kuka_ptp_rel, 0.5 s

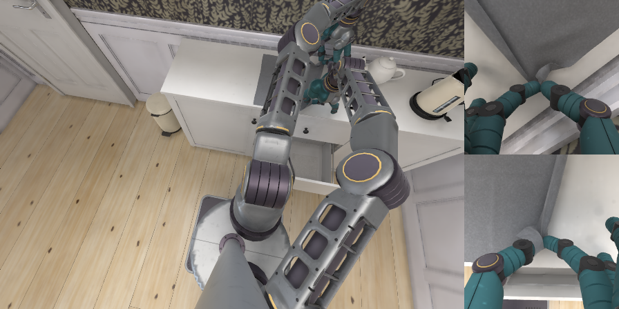R joints -62 87 31 48 140 -52 -91, 257 775 909, -2 35 -94, 100 2 -1, 0, tips 0 -13 233, 37 124 233, 0 13 236, -37 124 232. L joints -89 -57 -113 42 -68 79 -96, 310 1087 919, 0 11 -99, -71 70 8, 0, tips 0 13 232, 37 -124 232, 0 -14 236, -37 -124 232. Torso joints 61. Camera -37 67 1737, -7 36 -93, 98 19 0

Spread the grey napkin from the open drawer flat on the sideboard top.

R: PTP_REL {A1 0.02, A2 0.69, A3 0.19, A4 -1.20, A5 0.11, A6 -0.69, A7 -0.52}
L: PTP_REL {A1 -1.03, A2 -0.79, A3 -0.08, A4 -1.87, A5 0.06, A6 0.60, A7 -0.77}
L: GRIP(0.2)
